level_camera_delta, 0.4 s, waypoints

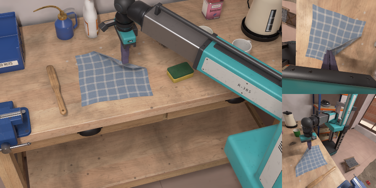R -39 1088 1128, 0 100 1, -31 -1 95, 1. Camera 2058, 2 75 66, 100 -2 0

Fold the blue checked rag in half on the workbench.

R535510416499538499500
